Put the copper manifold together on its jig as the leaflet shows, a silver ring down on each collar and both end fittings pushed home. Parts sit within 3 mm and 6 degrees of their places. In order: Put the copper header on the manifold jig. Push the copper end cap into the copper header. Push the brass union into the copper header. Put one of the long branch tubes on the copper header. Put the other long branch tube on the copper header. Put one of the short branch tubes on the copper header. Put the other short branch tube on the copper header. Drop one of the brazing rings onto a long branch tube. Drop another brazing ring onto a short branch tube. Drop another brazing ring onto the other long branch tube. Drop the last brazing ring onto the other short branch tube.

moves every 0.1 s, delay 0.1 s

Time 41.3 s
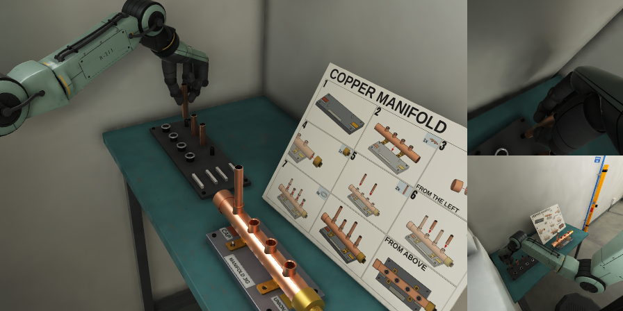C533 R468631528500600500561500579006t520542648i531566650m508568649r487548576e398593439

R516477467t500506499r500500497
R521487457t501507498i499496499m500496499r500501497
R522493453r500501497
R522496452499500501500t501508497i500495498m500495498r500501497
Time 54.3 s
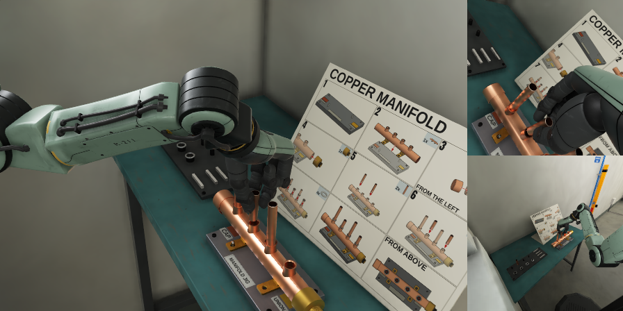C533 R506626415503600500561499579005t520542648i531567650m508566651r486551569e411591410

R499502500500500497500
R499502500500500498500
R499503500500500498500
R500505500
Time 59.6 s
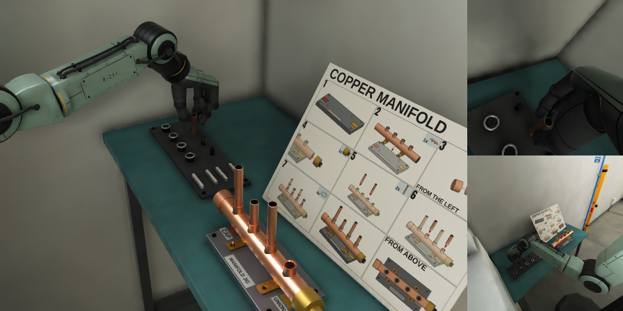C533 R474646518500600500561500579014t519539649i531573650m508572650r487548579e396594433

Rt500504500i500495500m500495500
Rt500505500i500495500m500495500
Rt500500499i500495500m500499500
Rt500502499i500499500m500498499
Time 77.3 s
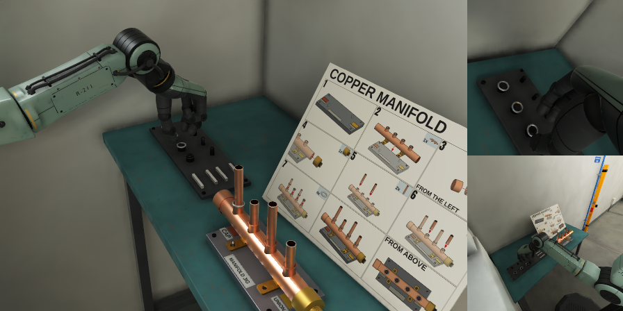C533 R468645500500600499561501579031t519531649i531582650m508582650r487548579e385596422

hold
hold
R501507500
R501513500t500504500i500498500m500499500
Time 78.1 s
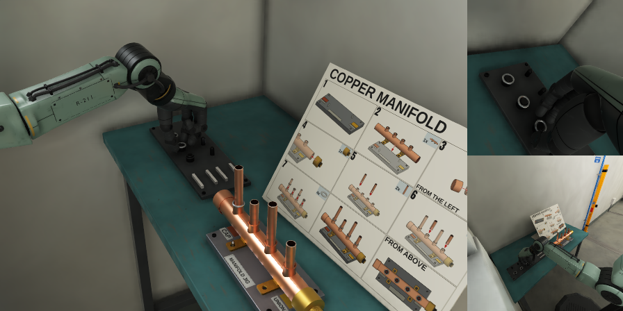C533 R468651500500600500561500579020t519537649i531576650m508577650r487548579e385596422

R500500500t500506500i500494500m500495500
Rt500501499i499499500m500495500
Rt500505498i499498499m500499499
Rt501506498r500501497
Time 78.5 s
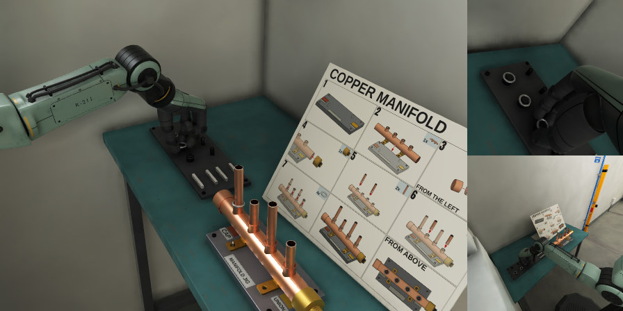C533 R467651500500600500561500579015t519539650i531573651m508573650r487548579e384596422

Rr500500496
hold
R500498500r500501497
R501491500
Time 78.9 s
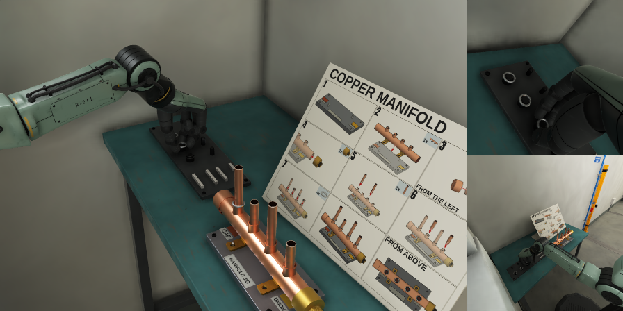C533 R467651500500600500561500579015t520540649i531573650m508575650r487548576e384596422

R501482500
R501470499
R502461496
R507462483
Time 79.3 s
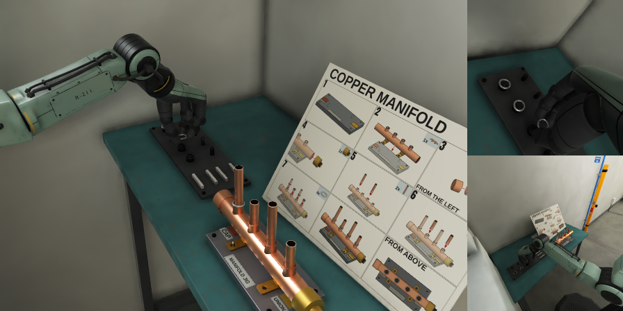C533 R468641500500600500561500579015t520540649i531573650m508575650r487550574e385596422

R513468469
R518477460
R520483455
R521486453
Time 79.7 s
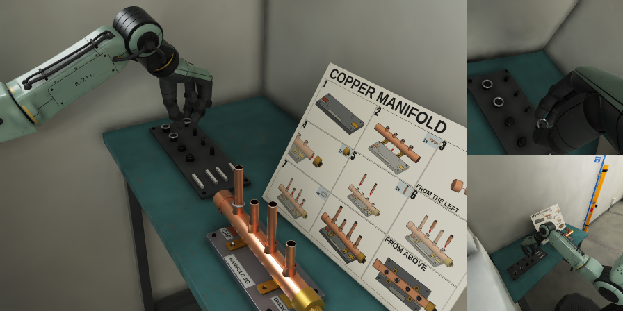C533 R474628486500600500561499579015t520540649i531573650m508575650r487550574e386596421

R521486454
R520486454
R521486453
R521486453
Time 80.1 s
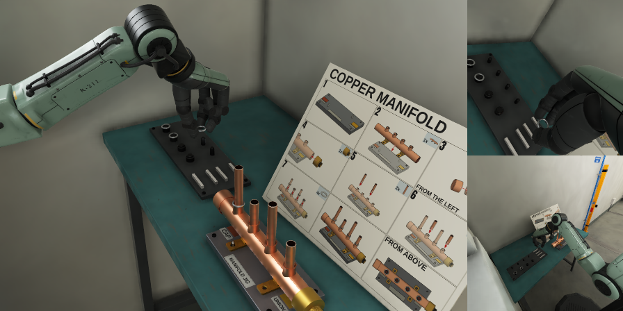C533 R483622466500600501561499579015t520540649i531573650m508575650r487550574e391596420

R521486453
R521486454t499504499m500498499r500500499
R521486454
R521486453
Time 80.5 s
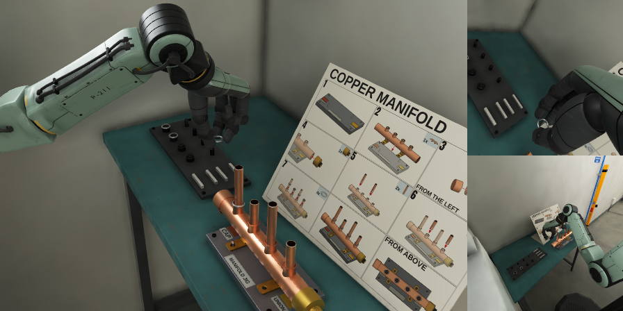C533 R492616445500600501561499579015t519540649i531573650m508575650r487550573e401594418

R521486453
R521490453
R520497455
R517513462
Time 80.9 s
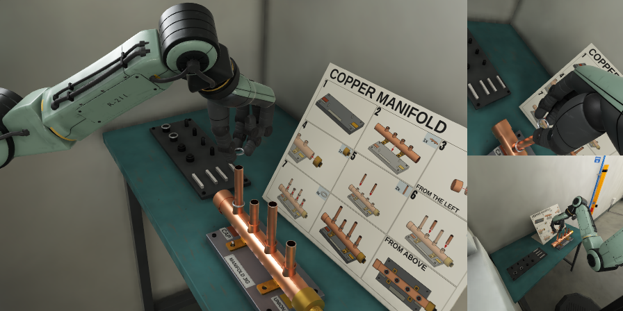C533 R501611425500600501561499579015t519540649i531573650m508575650r487550573e412591411

R512528472
R506531485
R502525495
R500514500t501504499
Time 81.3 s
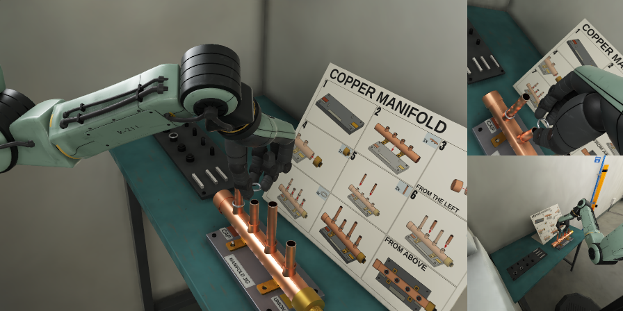C533 R506621414499600500561500580015t519540649i531573650m508575650r487550573e413590409

hold
hold
R499500500
hold
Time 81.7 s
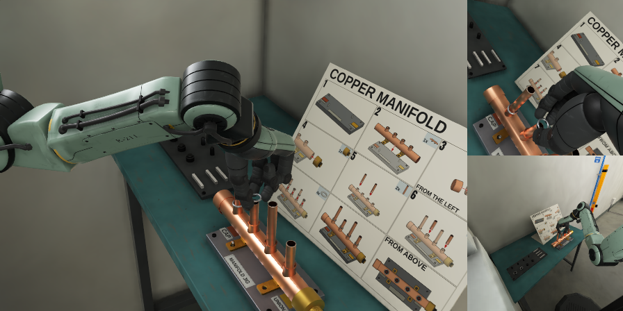C533 R506624414500600500561500579015t519540649i531573650m508575650r487550573e412591409

hold
R500502500
R500505500
R499506500
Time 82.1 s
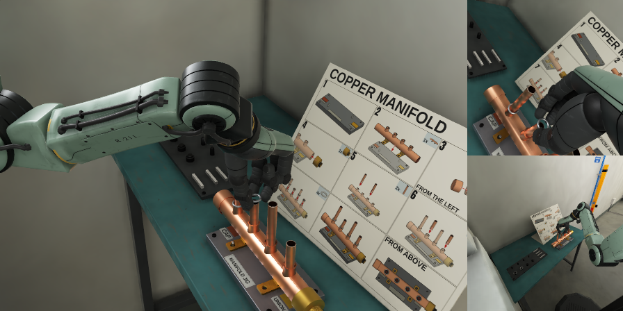C533 R506624414500600500561500579015t519540649i531573650m508575650r487550573e412591409

R500506500
R500507500
R500510500
R499516500
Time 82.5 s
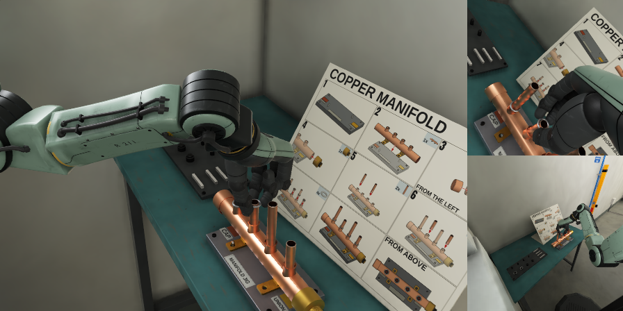C533 R506628414500600500561500579015t519540649i531573650m508575650r487550573e411591409

R500521500
R500519500
R500512500
R499505500
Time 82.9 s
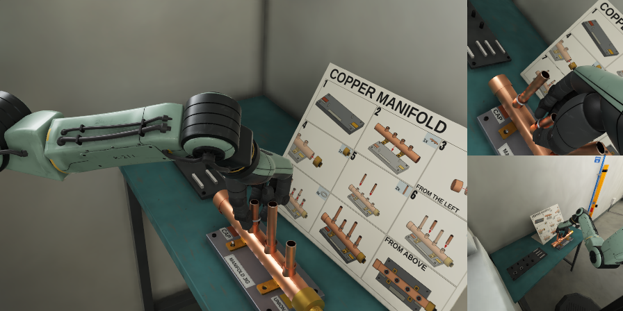C533 R506635414500600500561500579015t519540649i531573650m508575650r487550573e410592410

hold
hold
R500500500
Rt501503499
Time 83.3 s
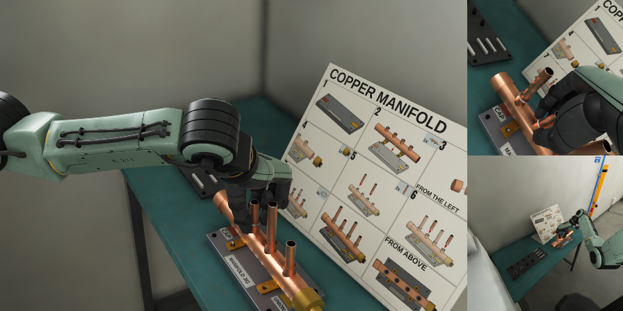C533 R506636414500600500561500579015t519540649i531573650m508575650r487550573e410592410

Rt500501500i500499500m500499500
R500500500500501500500t500499500i500501500m500501500
hold
Rt500499500i500501500m500502500
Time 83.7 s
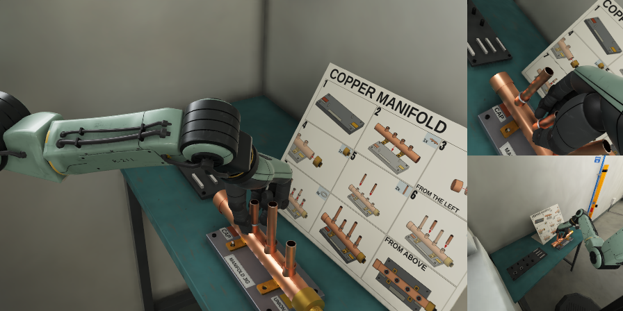C533 R506636414500600500562500579017t519539649i531574650m508576650r487550573e409592410

Rt500499500i500502500
Rt500497500i500503500m500503500
R500498500t500493500i500506500m500506500r500499502
R500488500t500493500i500506500r500499504
R500475500500499500500t501495500i500504500m500503500r500499505
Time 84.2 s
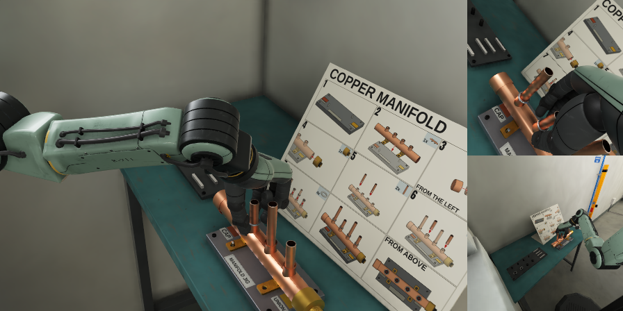C533 R506634414500600500562500579029t519533649i531580650m508582650r487549575e410592410

R500462501r500500504
R499454503m500499500
R495453512
R490459523r500500501
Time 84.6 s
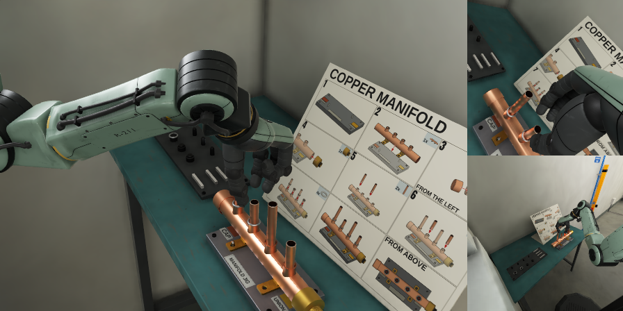C533 R505616416501600500561500579032t520531649i531581650m508582650r487549579e413590410

R484476536
R480494545
R478507548
R478514548
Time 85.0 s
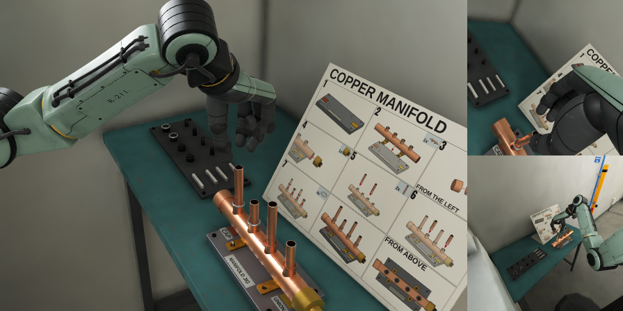C533 R497611434500600499561501579031t520531649i531581650m508582650r487549580e407593415

R479516546
R480515546
R479516547
R479516547
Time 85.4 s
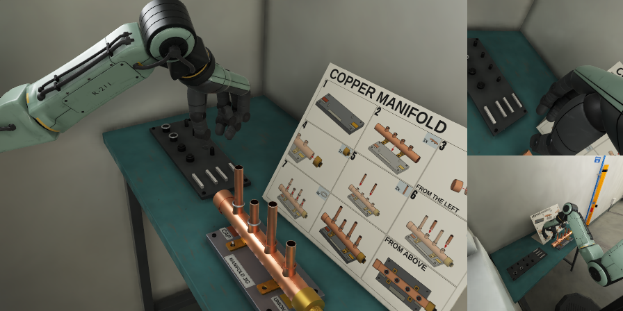C533 R487618455500600499561501579031t520531649i531581650m508582650r487549580e395595420

R479516546
R479515546
R479516546
R479516546
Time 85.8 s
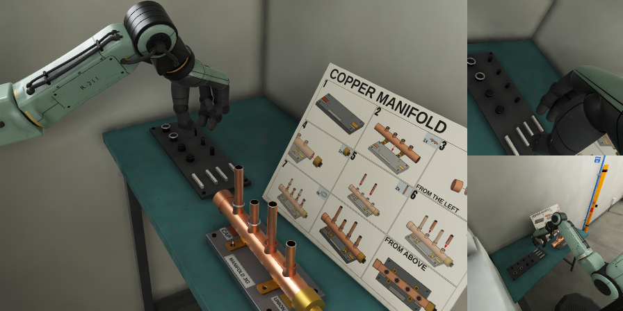C533 R478625475500600499561501579031t520531649i531581650m508582650r487549580e388596421

R479516547
R480515547
R480515547
R480517546
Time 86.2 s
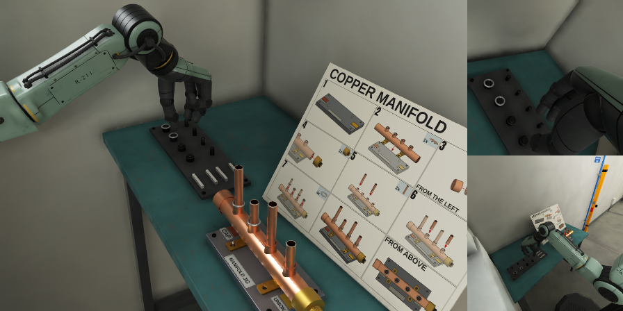C533 R469631496500600499561501579031t520531649i531581650m508582650r487549580e386596423

R481521542
R484526536
R490527523
R496523509
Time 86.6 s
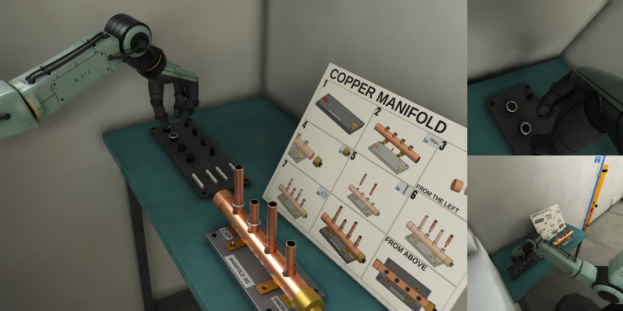C533 R462642511500600499561501579032t520531649i531581650m508582650r487549580e387596425

R499514502
hold
hold
hold
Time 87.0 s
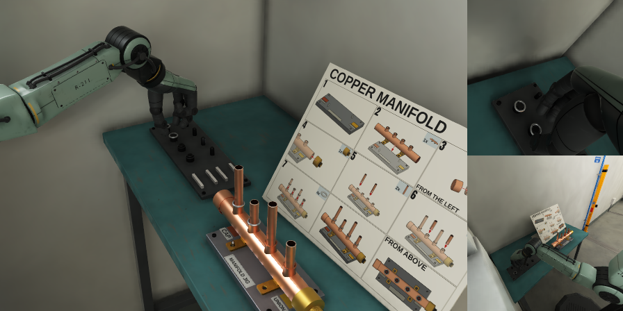C533 R462645512500600500561500579032t520531649i531581650m508582650r487549580e386596425

R500506500
R501512500t500503499i500497499m500499500
R500513499t500506499i500493499m500495500
R500510500t500506500i500494500
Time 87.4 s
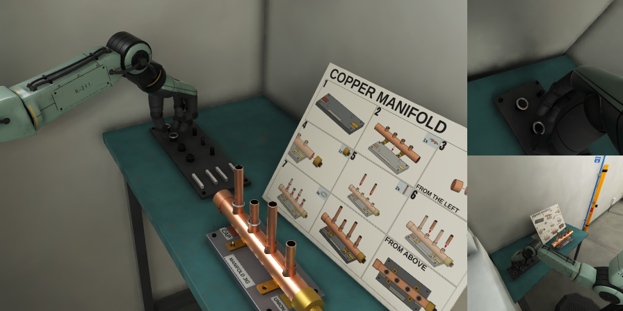C533 R462649512500600500561500579027t520533648i531579650m508580650r487549580e386596424

R500506500m500495500
Rt500503500i500496500m500495500
R500500500t500504500i500495500m500495500
Rt500505500i500495500m500495500
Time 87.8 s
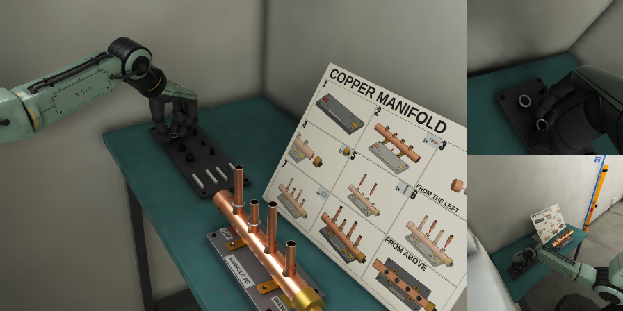C533 R462651512500600500561500579017t520538649i531573650m508574650r487549580e386596424

Rt499500500i499499500m500499500
Rt500504499i499499499m500499499r500500499
Rt500504498r500500497
Rt501506498i500497499m500497499r500500496
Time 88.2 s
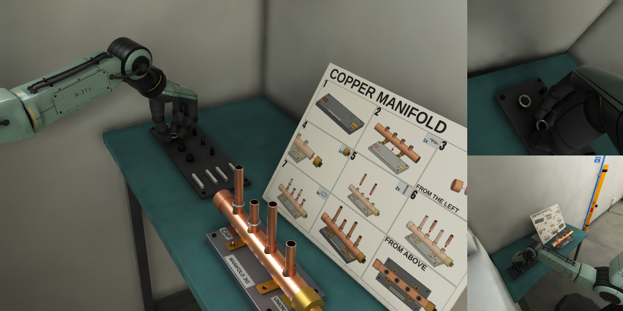C533 R462651512500600500561500579016t520538649i531572650m508573650r487549578e386596424

R500499500
R500492500t500505499m500496499r500501497
R500482500
R502470497
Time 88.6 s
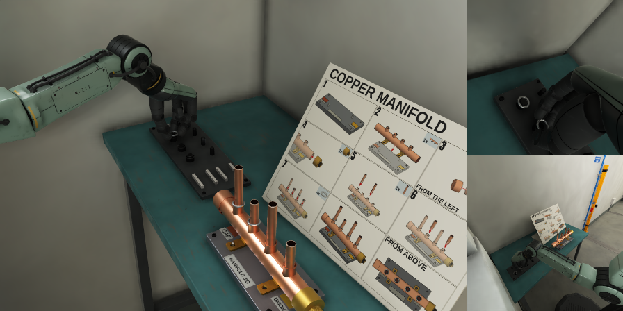C533 R462647511500600500561500579015t520538649i531572650m508573650r487550574e386596424

R504463491
R510468477
R517477463
R521483456
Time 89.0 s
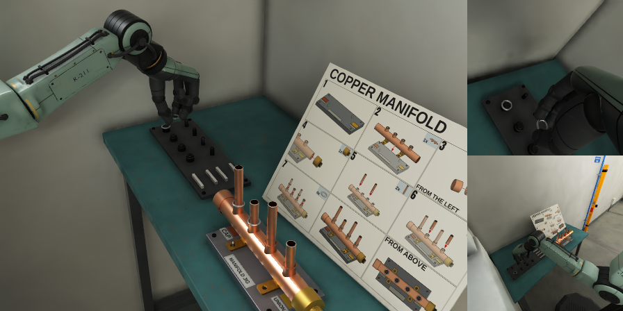C533 R466634502500600500561500579015t520538649i531571650m508573650r487550574e386596423

R521485454
R521487454
R521487454
R521486454
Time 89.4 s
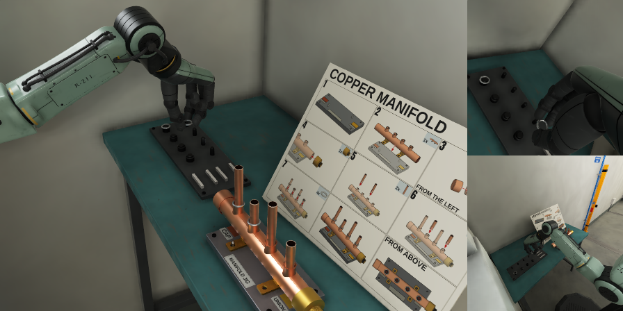C533 R475627482500600501561499579015t520538649i531571650m508573650r487550574e386596421

R521486454
R522487454
R522486454
R521486454
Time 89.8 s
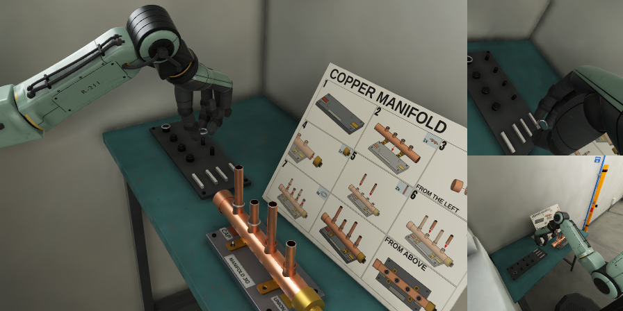C533 R484621462500600501561499579015t520538649i531571650m508573650r487550574e392596420

R522486454
R522486454
R521486454
R521486454
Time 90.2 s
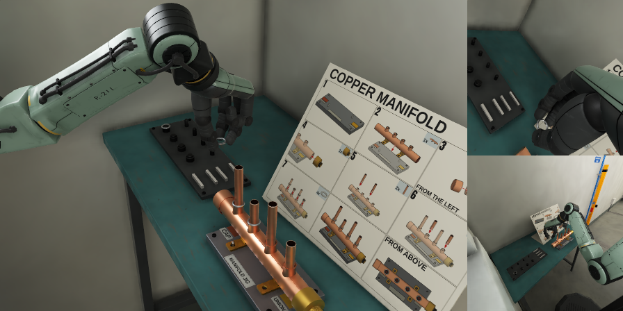C533 R494615443500600501561499580015t520538649i531571650m508573650r487550574e402594417

R521486454
R521486454
R521486454
R521486454
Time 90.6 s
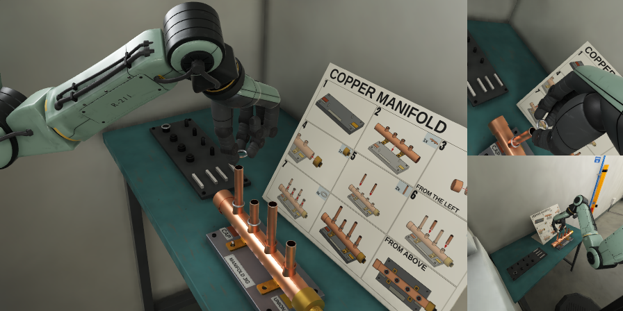C533 R503609422500600501561500579015t520538649i531571650m508573650r487550574e414590411

R521488455
R519501459
R516514466
R509521480
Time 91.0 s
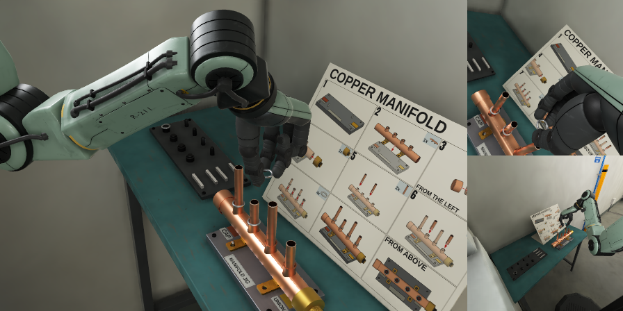C533 R512609404499600501561500580015t520538649i531571650m508573650r487550574e423586403

R503521492
R500514499
hold
R500500501
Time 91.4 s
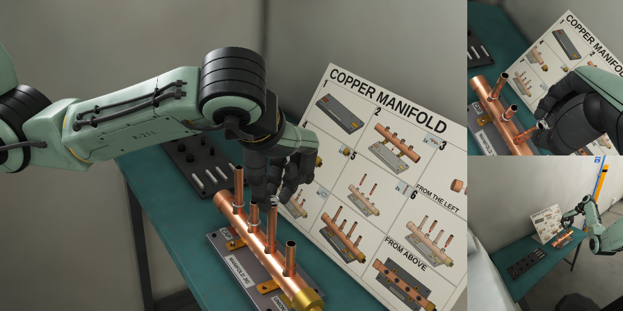C533 R512615402500600500561500579015t520538649i531571650m508573650r487550574e422586403

hold
hold
R500503500
R500505500
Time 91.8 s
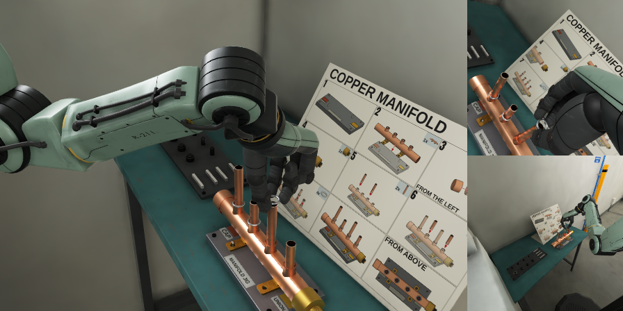C533 R513615402500600500561500579015t520538649i531571650m508573650r487550574e422586403

R500506500
R500506500
R500509501
R499513501t501505499r500500499
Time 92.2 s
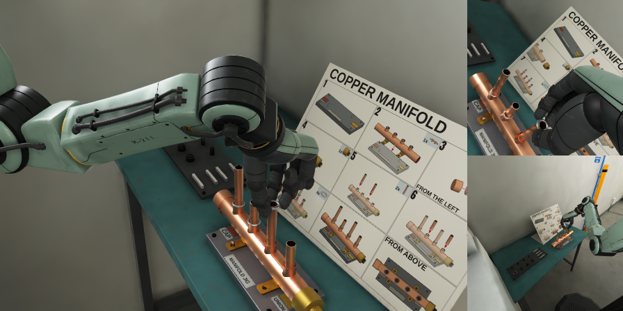C533 R513618402500600500561500579015t520538649i531571650m508573650r487550574e421586403

R499520500
R500527500
R500530500
R500528500
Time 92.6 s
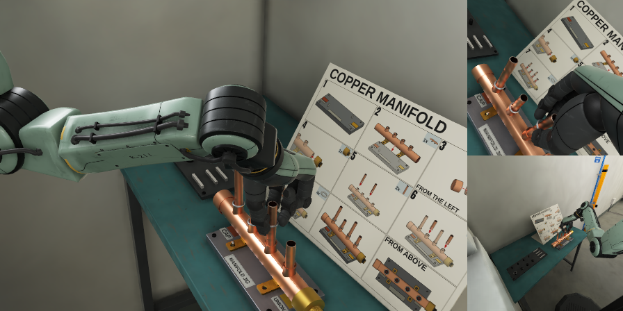C533 R513629402499600500561500579015t520538649i531571650m508572650r487550573e419587404

R500521499
R500513500
R499506500
hold
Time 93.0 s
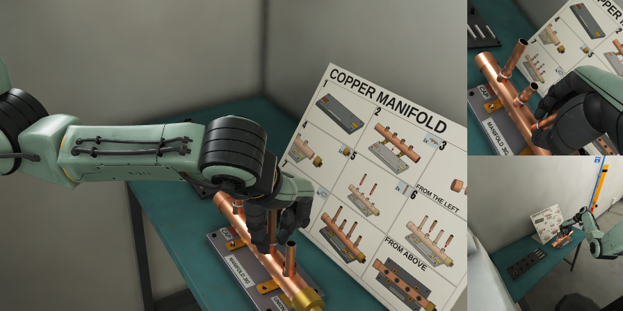C533 R513636402500600500561500579015t520538649i531571650m508572650r487550573e418588404

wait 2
Rt500503500i500499500m500498500
R500500500500501500500t500501500i500499500m500499500
Rt500499500i500501500m500501500
hold
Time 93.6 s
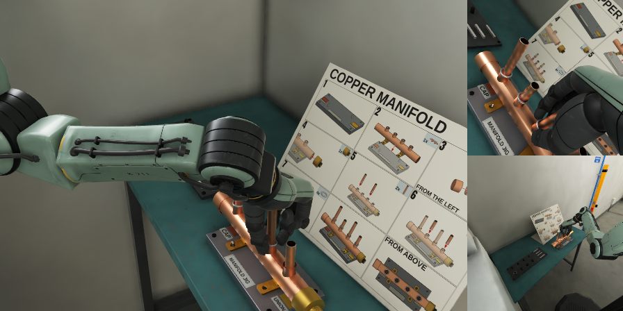C533 R513636402500600500562500579016t520538649i531572650m508573650r487550573e418588404

Rt500499500i500502500m500502500
Rt500499500
R500499500t500495500i500505500m500506500
R500489500t500494500i500507500m500507500r500499503
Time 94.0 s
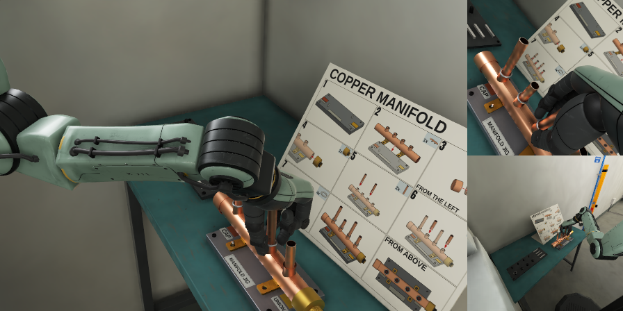C533 R513636402500600500562500579019t520536649i531574650m508575650r487550573e418588404

R500477500r500499505
R500464500500499500500i499504500r500499505
R500454501
R499448502r500500502
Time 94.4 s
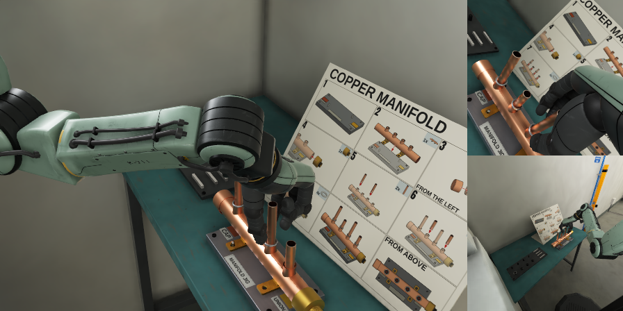C533 R513624402500600500561500579031t520531649i531581650m508581650r487549578e420587403

R497449506
R491460519
R485473534
R481491543
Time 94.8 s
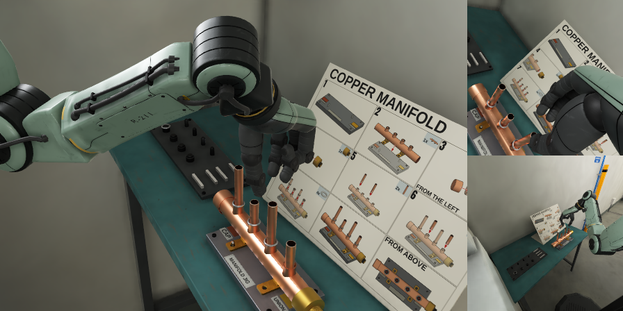C533 R510605408501600500561500579032t520531649i530581650m508581650r487549579e422587405

R479506547
R478513547
R478514546
R479515546
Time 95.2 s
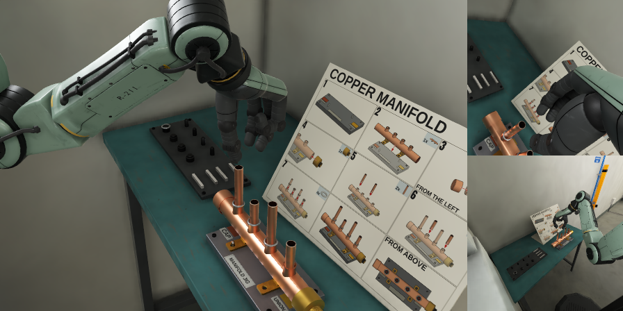C533 R500607428500600499561501579032t520531649i530581650m508581650r487549579e410592414

R479515546
R478515546
R478514546
R478514546
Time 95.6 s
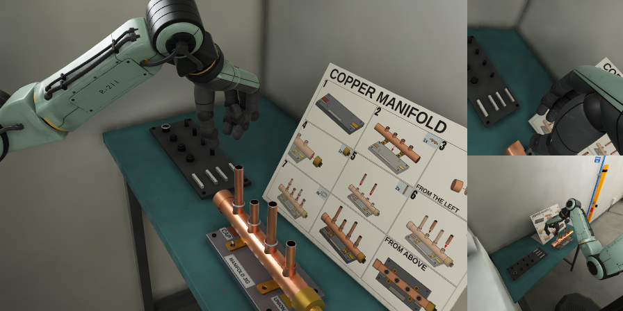C533 R491613448500600499561501579032t520531649i530581650m508581650r487549579e399595419

R478515546
R479515546
R479514546
R479514546
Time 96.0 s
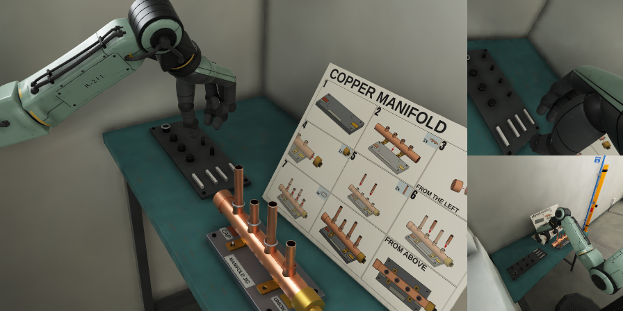C533 R481620469500600499561501579032t520531649i530581650m508581650r487549579e390596421

R479514546
R478515545
R478515546
R479514546
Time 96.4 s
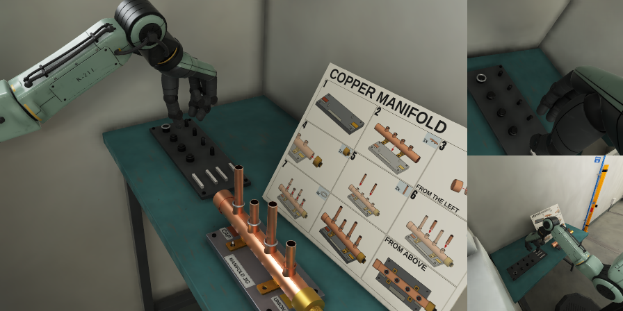C533 R472626489500600499561501579032t520531649i530581650m508581650r487549579e386596422

R479514546
R479514547
R480515546
R481520542
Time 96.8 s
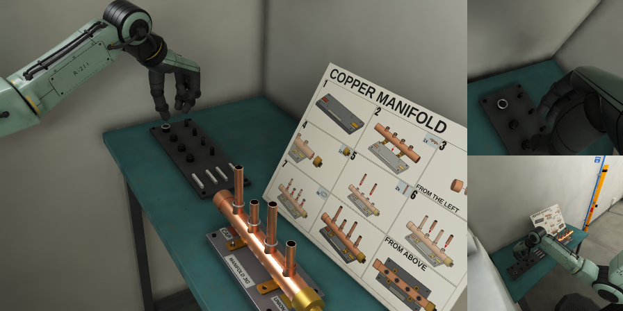C533 R462633509500600499561501579032t520531649i530581650m508581650r487549579e388596426

R484525537
R490526524
R496524510
R500514502
